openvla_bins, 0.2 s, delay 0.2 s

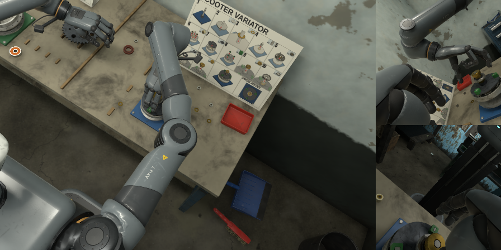R -100 -104 1093, -17 38 91, -45 79 -41, 95, tips 17 -11 122, 29 103 124, 6 97 125, -13 40 67. L -289 -278 1073, 37 48 80, -89 -5 44, 31, tips 17 -23 123, 26 -70 124, 6 -71 125, -15 -71 121. Base. Camera 1106, 17 -38 -91

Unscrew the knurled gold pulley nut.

127 128 128 127 130 134 241 128 132 129 127 119 130 128 120 128 128 128 128 128 128 128 128 128 128 82 128 128 128 128 128 128 128 128 128 128 128 128 128 128 128
